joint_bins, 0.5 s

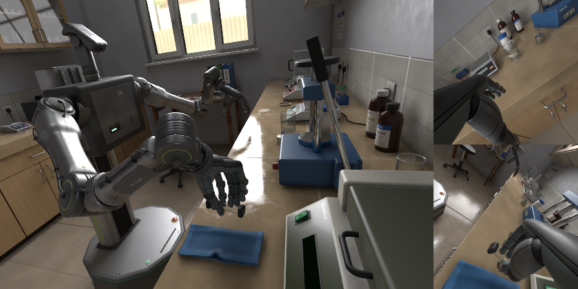R joints 52 42 66 75 -105 -70, 736 -412 58, 14 -1 -99, 14 99 0, 13, tips 18 38 148, 25 68 149, 4 69 149, -15 67 144, -32 66 130. L joints 32 49 125 48 -108 34, 591 390 69, 0 0 -100, -100 0 0, 114, tips 18 13 147, 25 -124 148, 5 -124 149, -15 -125 145, -33 -123 122. Torso joints 551. Camera 902 -858 409, -31 87 -37, 95 29 -13

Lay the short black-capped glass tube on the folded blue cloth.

131 139 106 129 130 112 0 128 128 128 128 128 128 128 128 128 128 128 128 128 128 128 128 128 128 128 128 128 255 128 128 128 128 128 128 128 128 128 128 128 128 128 128 128 128
